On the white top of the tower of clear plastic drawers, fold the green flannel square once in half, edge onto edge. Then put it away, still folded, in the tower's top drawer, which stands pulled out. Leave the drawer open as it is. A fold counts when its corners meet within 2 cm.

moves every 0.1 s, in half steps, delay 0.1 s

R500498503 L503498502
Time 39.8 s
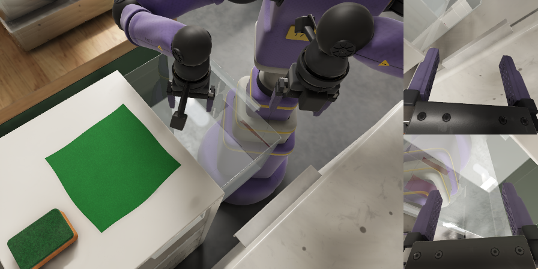C564 R498639334500600500400500509068e468613375 L545613317500600500600500492068e599574311

R502494504e497490500 L503494502
R503482502e492466501 L503482502e497496500
R502468501e489442502 L502468504e494486501
R500456503e489430502 L502458504e495474504
R502446504e488426499 L503448502e495466504
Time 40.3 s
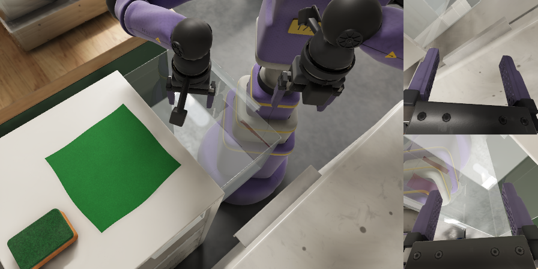C564 R498633334500600500400500509068e466602376 L545606317500600501600500492068e599570311

R503448502e491432498 L503448502e495466504
R502454501e494438501 L502454501e495466504
R500456503e496440502 L502458501e495466504
R502456504e496442502 L503458502e498466503
R503456502e497444500 L503458502e498466503
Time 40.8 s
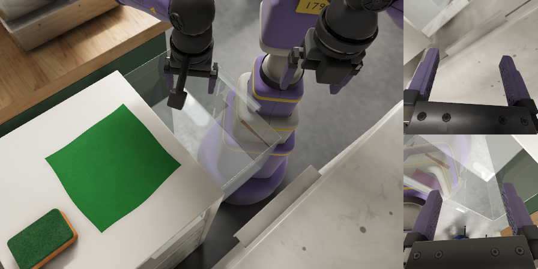C564 R498620334500600500400500509068e464584376 L545593317500600501600500492068e598560312

R502456504e497442500 L503456502e495468504
R500460503e497444500 L503460502e496472502
R500472503e499452502 L503474502e496478502
Re500468500 L502488501e497492500
Le496502499
